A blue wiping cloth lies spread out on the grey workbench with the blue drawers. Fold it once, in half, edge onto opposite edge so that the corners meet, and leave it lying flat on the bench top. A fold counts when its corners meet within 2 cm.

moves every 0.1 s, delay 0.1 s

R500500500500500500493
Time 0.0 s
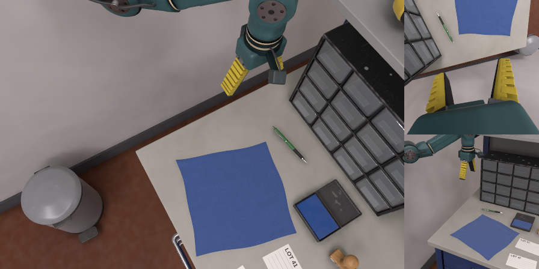C567 R525650346500600500412500452092e460615377

R493506495500505500500
R481515488500512500490
R473522483500516500500
R472523482500517500493
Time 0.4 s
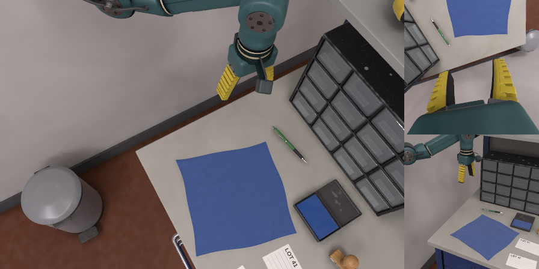C567 R518656342500600500406500466080e455618377

R473524482500517500500
R473524482500517500493
R474525483499517500500
R475526483499517500493
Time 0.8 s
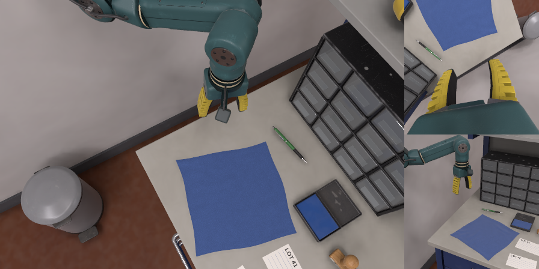C567 R506666334500600500400500491068e447621378

R476527484500517500500
R478527485500518500492
R479529486499518501500
R479533486499517501493
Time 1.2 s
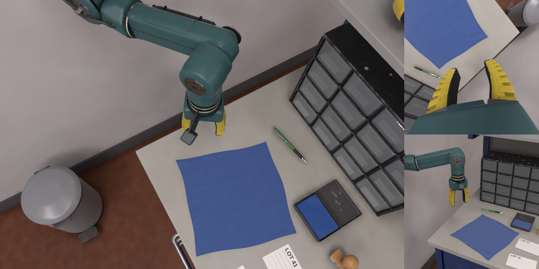C567 R496679327500600500402500518055e443624379

R480534487499516500500
R482534489500516500492
R485532490500515500500
R488529491499513500500
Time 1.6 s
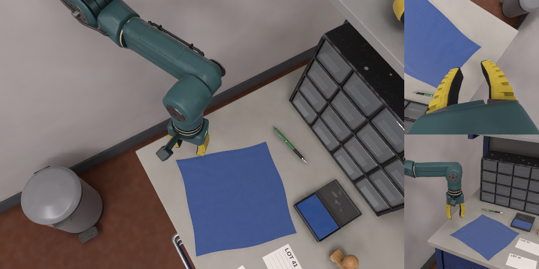C567 R489693322500600501409499541043e442628380

R489526493499511500500
R490523494499510500500
R493516495499507500500
hold
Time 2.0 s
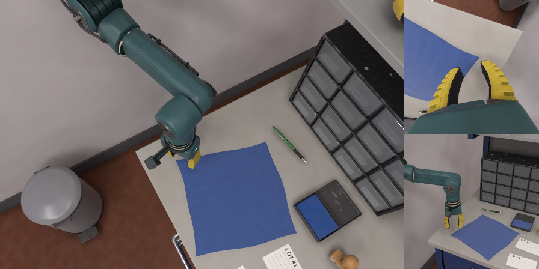C567 R484703319500600500415500553043e442630379

hold
hold
R500501500
R500507500
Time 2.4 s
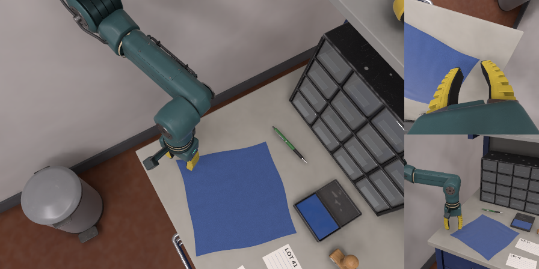C567 R484703319500600500416500554043e442630379

R500514500
R499516500
R500515499
R499514499
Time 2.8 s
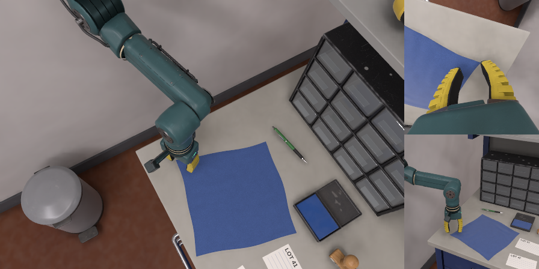C567 R484710319500600500416500554043e443632378

R500512499
R500511500
R500510500
R500506500
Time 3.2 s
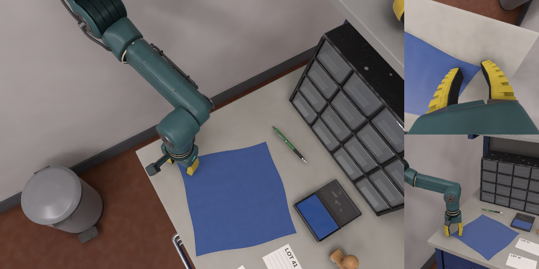C567 R484714319500600500416500554042e444633378

R499505501500500500494
R500505501
R501505500501501500490
R503505499501501500490
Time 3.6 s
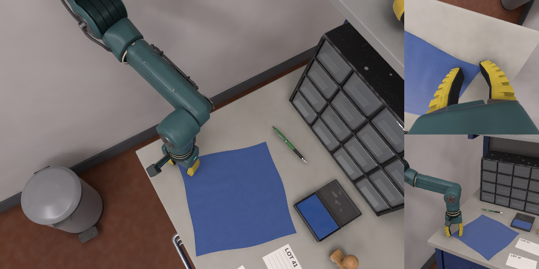C567 R485714318501600499416501554035e444633377

R503505499501500501490
R503505499500500501490
R503505499500500500490
R503505499500500500490
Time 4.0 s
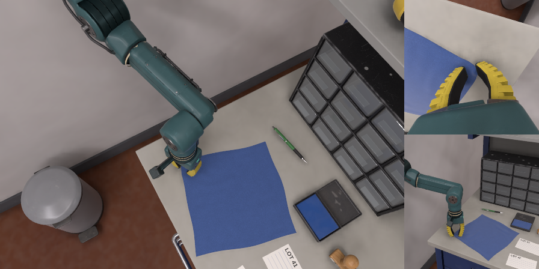C567 R487715317500600499416501554018e446634376

R504505498501500500490
R504504499501500500492
R503504499500500500495
hold
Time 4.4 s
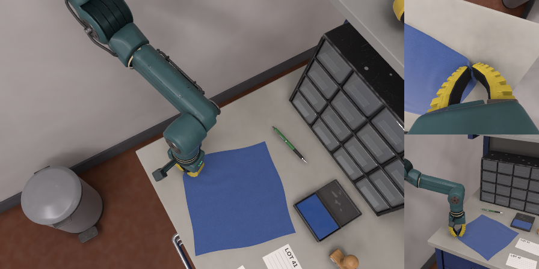C567 R489715316500600500416501554002e448634374

hold
hold
hold
R503495500500498501500
R507487499500495501500
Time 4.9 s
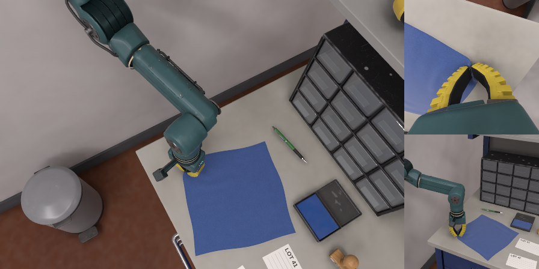C567 R489715316500600500415500553002e448634374

R512481497500491500500
R515480496501488500500
R520483495501486500500
R523487493500484500500
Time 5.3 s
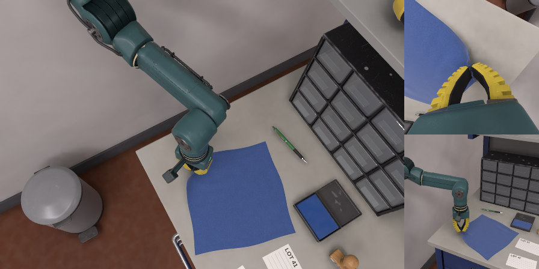C567 R495707314500600500408500538002e451632372

R524492493500483500500
R525495493500482500500
R525497493500482500500
R525498494500483500500
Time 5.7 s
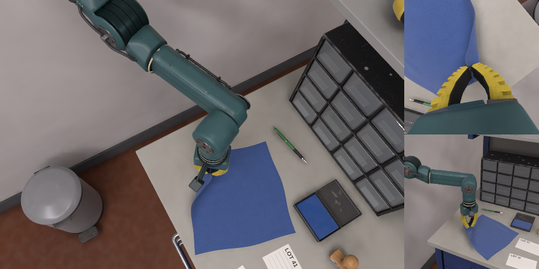C567 R506704311500600500401500512002e459631367

R524500495500483499500
R524502496500483499500
R523503498500483500500
R524503499500482500500
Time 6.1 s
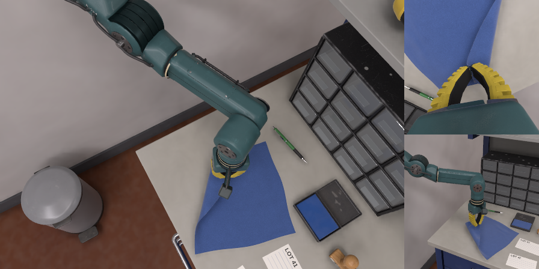C567 R517705310500600500401500487002e467629363

R522503501500482500500
R521503503500483499500
R520502505500483499500
R519501507500483500500
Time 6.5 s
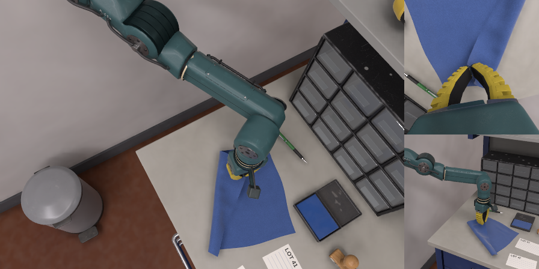C567 R526706311500600500408500461002e474628360

R518500509500483500500
R517498511500482500500
R515497512500482500500
R514495513500483499500
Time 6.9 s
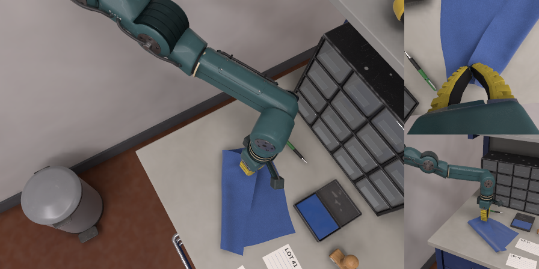C567 R533705315500600500422500438002e478626361

R513494514500483499500
R512494515500483500500
R513494514500483500500
R511494512500485500500
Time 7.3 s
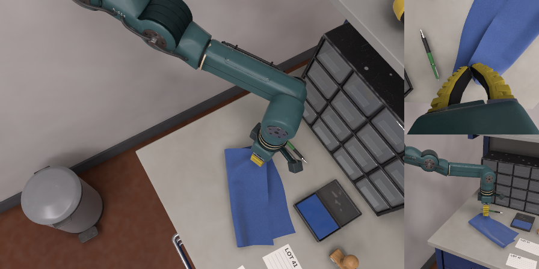C567 R539703321500600500440500420002e480626364

R507496508501491500500
R502499503
hold
R499500500500500500500
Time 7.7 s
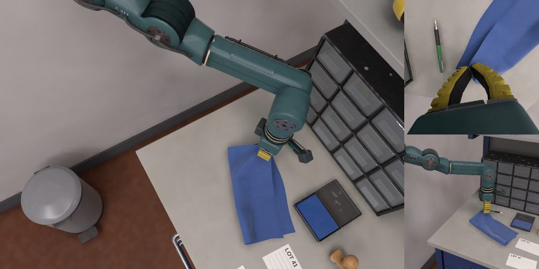C567 R540702323500600501447500415002e481625364

hold
R500500500
hold
R502500503500501500500
R505499507500502500500
R506499509500502500500
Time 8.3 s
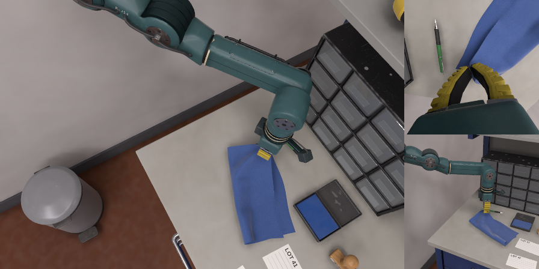C567 R541702325500600500446500416002e481625365

R505499508500502500500
hold
hold
R500500500
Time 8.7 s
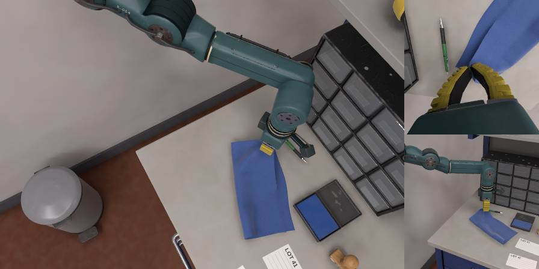C567 R543701327500600500444500417002e481625366

hold
hold
hold
R500497502
R500494504
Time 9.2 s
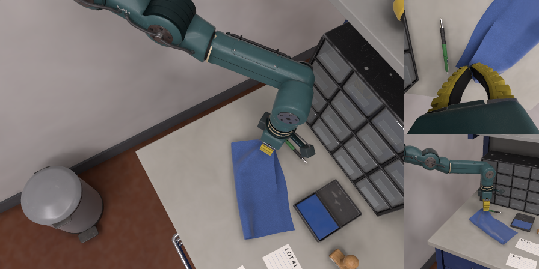C567 R543701327500600500444500417002e481625366

R500493504
R500495503
R501497502
hold
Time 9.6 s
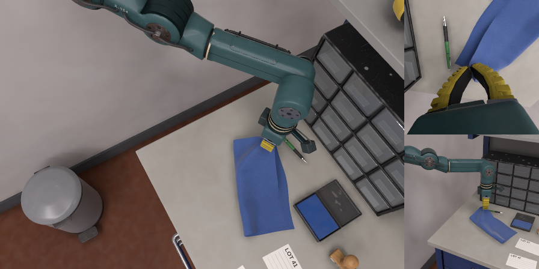C567 R543699329500600500444500417002e480625367

hold
hold
R500507503500502500500
R501514506500503500500
R501517507500503500500
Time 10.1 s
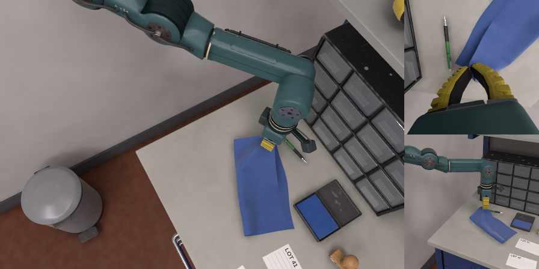C567 R543701330500600500443500418002e481626367

R501517506500504500500
R500516505500504500500
R500515505500503500500
R500514503500503499500
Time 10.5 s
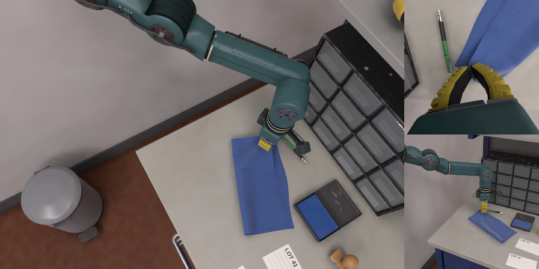C567 R543708332500600500438500421002e482627368

R500512502
R499508501500501500500
R500502501
hold
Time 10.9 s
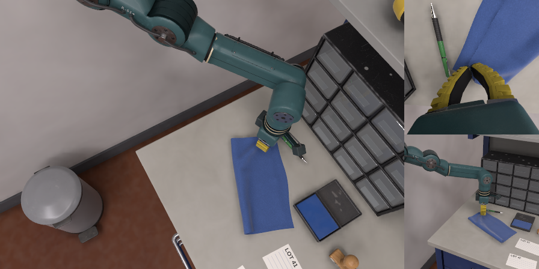C567 R543712333500600500436500423002e482628368

hold
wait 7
R500500500500500500528
hold
hold
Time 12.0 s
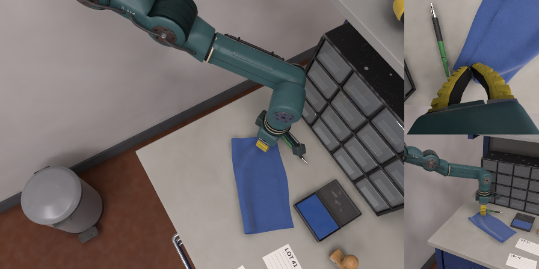C567 R543712333500600500436500423011e482628368

hold
hold
hold
R501500501501500499511
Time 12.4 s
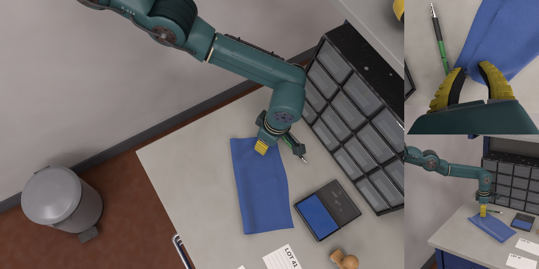C567 R543712333500600500436500423031e482628368

R503499504504500496500
R506499507508500493524
R509499511510501492500e497498497
R513497513509500493500e500497498
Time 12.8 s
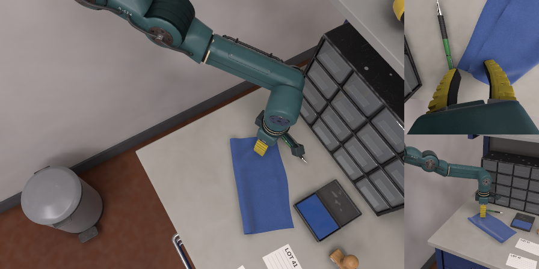C567 R545712336508599510437513424056e481628367

R514499516505500496500e504498502
R514501518e507499505
R514502518e509497505
R512504514
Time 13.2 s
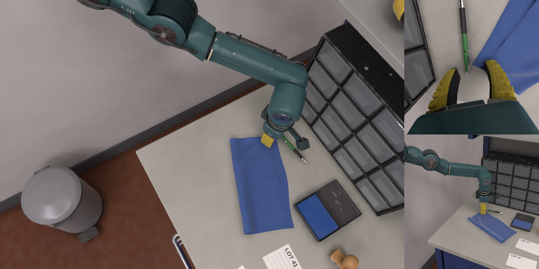C567 R552712343512598514437519424056e484627368

R507506508
R503507504
R499506503
R498502503
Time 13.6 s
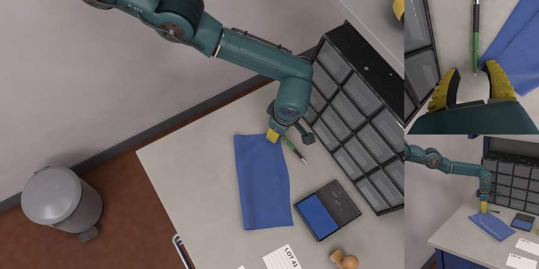C567 R554713345512598514437518424056e486626369

R497492502
R497480501
R498465496498500501500
R496456493495500504500
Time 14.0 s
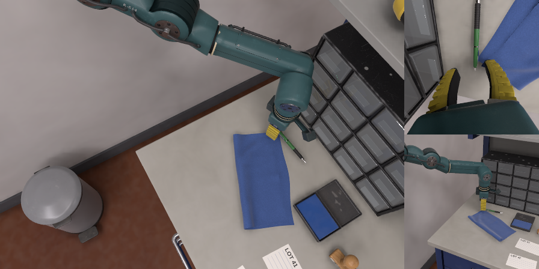C567 R553704345511599513437517424056e482625370

R493453492493500506500
R492455492492500507500
R493462492493500507500
R495471493495500506500
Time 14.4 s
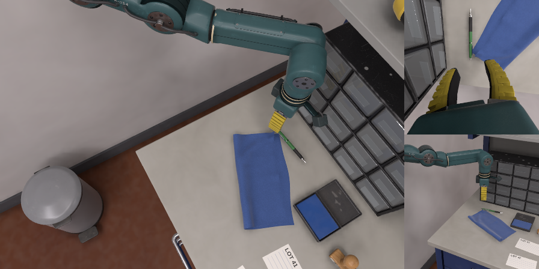C567 R550685342503600502436504423056e481621372

R496485496
R498495499
hold
hold
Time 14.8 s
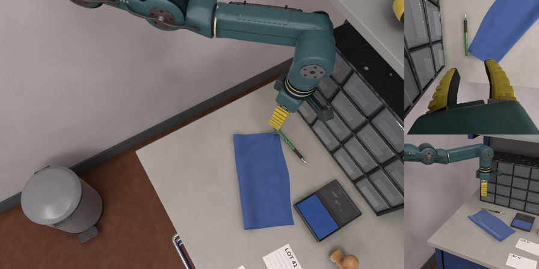C567 R549681341500600500436500423056e481620372

R499511502501493500500
R497521505502486500500
R495525507503484500500
R496523506503484499500
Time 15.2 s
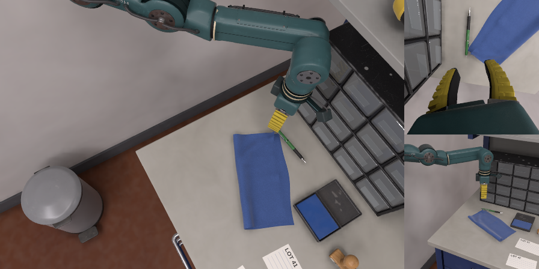C567 R548689343500600503449502414056e481622372

R496523506502483499500
R497523506502483499500
R497522505503484499500
R497521504503484499500
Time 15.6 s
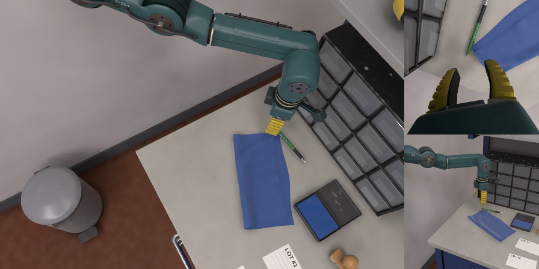C567 R547699345500600507472506404056e481625372

R497520504503484499500
R498519504502484498500
R499518502502484498500
R499517503503485498500
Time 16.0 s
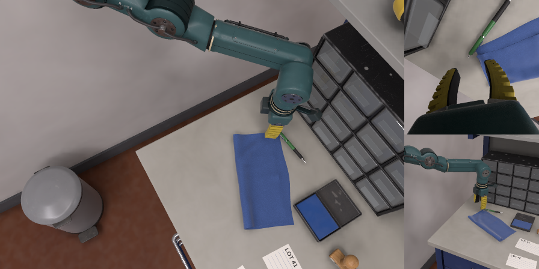C567 R546707347499599510497510401056e482627371

R500514502502491499500
R499513503
R499511503
R500509503
